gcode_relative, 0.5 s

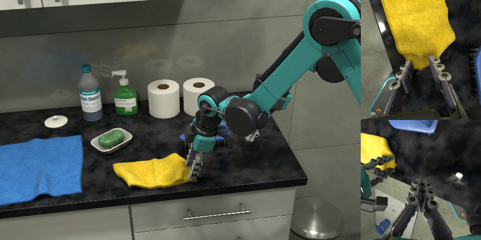R 497 13 116, 29 29 -91, -65 -65 -41, 0. L 609 145 31, 29 0 -96, 67 -71 20, 36. Camera -4 966 845, 52 -66 -54, -79 -61 -3

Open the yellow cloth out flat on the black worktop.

T2 G91 G1 X-0.5 Y0.8 Z22.2 A1.6 B1.2 C-6.4 S33.1
